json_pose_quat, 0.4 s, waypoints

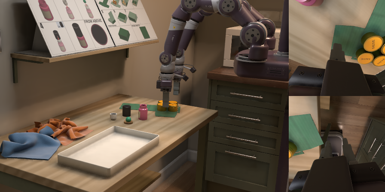R 477 -96 47, 0 0 -100, 19 -98 0, 30. L 432 210 57, -1 2 -100, 27 -96 -3, 0. Base. Camera -147 1935 560, 36 -90 -25, -93 -38 3
{"right": {"position": [0.477, -0.096, 0.047], "rotation": [0.001, 0.996, 0.093, -0.001], "gripper": 0.030}, "left": {"position": [0.432, 0.210, 0.057], "rotation": [0.013, -0.990, -0.138, 0.006], "gripper": 0.000}, "base": [0.000, 0.000, 0.000]}

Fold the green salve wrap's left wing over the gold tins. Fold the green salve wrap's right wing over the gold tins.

{"right": {"position": [0.481, -0.078, 0.032], "rotation": [-0.001, 0.996, 0.092, 0.000]}, "left": {"position": [0.434, 0.240, 0.032], "rotation": [0.020, -0.985, -0.172, 0.002]}, "base": [0.000, -0.001, 0.001]}
